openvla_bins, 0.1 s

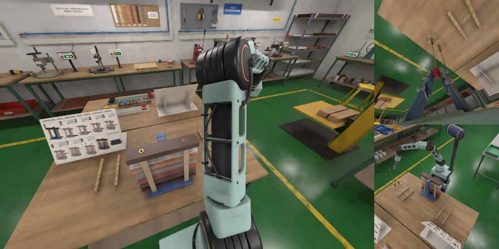R 317 -114 746, 9 45 89, -98 -14 17, 20. Base. Head -20 39. Camera 718, 0 -78 -63

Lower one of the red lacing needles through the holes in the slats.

128 124 125 128 128 128 20 128 128 128 128 128
